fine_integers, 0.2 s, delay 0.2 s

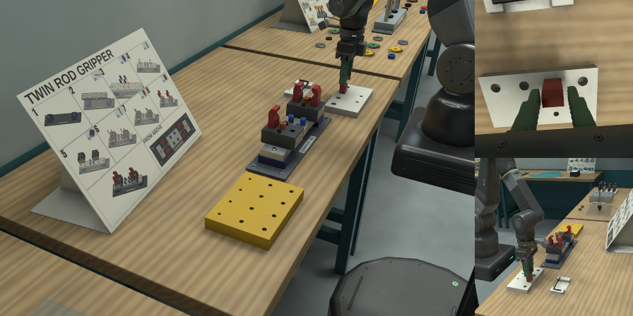R 381 -150 66, 0 1 -100, 1 -100 -1, 34. Base. Camera 53 1173 616, 39 -75 -53, -88 -47 1
38112,-14996,6637,-31353,-121,0,3388,0,0,0

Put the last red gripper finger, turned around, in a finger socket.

38085,-14920,6335,-31397,-126,-22,3388,5,-23,0
